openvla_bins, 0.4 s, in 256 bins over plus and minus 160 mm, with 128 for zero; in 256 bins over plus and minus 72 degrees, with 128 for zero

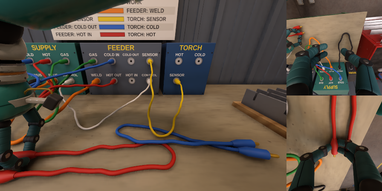R -242 115 216, -11 95 30, 16 32 -94, 11, tips 0 -14 144, 12 15 146, -12 14 146. L -486 -77 112, 3 82 57, -99 -6 13, 34, tips 0 26 145, 12 -25 147, -12 -25 146. Base. Head 0 23. Camera 209, 0 -92 -39

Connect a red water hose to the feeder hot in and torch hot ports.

140 81 121 128 133 138 0 128 121 134 128 133 132 128 134 132 171 154 138 128 86 110 54 128 129 128 128 129 128 128 129 128 128 128 128 128 128
